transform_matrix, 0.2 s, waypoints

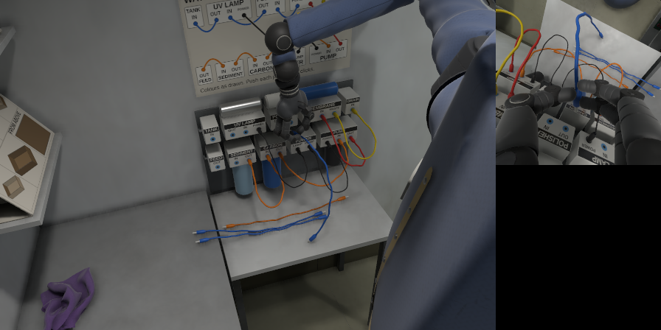R 546 -623 1106, -6 -14 -99, 50 85 -15, 2, tips 0 -15 158, 15 7 162, -15 12 160. Base. Camera 152 473 1883, 38 -70 -61, -91 -41 -9
matrix: -0.865 0.498 -0.056 0.546 0.501 0.854 -0.143 -0.623 -0.023 -0.152 -0.988 1.106; gripper: 0.002; thumb: 0.000 -0.015 0.158; index: 0.015 0.007 0.162; middle: -0.015 0.012 0.160
base: 0.000 0.000 0.000

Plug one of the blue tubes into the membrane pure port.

matrix: -0.765 0.641 -0.067 0.526 0.643 0.751 -0.150 -0.679 -0.046 -0.158 -0.986 1.091; gripper: 0.000; thumb: 0.000 0.000 0.149; index: 0.015 -0.007 0.152; middle: -0.015 0.000 0.153
